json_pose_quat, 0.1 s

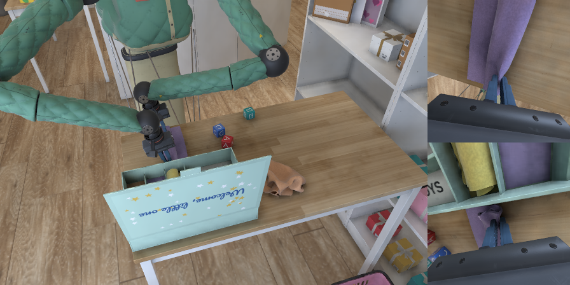R 573 -158 23, 3 21 -98, -15 -97 -21, 8. L 396 -119 22, 3 19 -98, -15 -97 -19, 8. Base. Camera 1492 -334 962, -68 28 -68, 41 91 -4
{"right": {"position": [0.573, -0.158, 0.023], "rotation": [0.106, -0.991, 0.078, -0.008], "gripper": 0.008}, "left": {"position": [0.396, -0.119, 0.022], "rotation": [0.096, -0.992, 0.078, -0.010], "gripper": 0.008}, "base": [0.000, 0.000, 0.000]}

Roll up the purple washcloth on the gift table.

{"right": {"position": [0.574, -0.158, 0.020], "rotation": [0.105, -0.991, 0.078, -0.007], "gripper": 0.004}, "left": {"position": [0.396, -0.119, 0.021], "rotation": [0.096, -0.992, 0.078, -0.009], "gripper": 0.006}, "base": [0.000, 0.000, 0.001]}
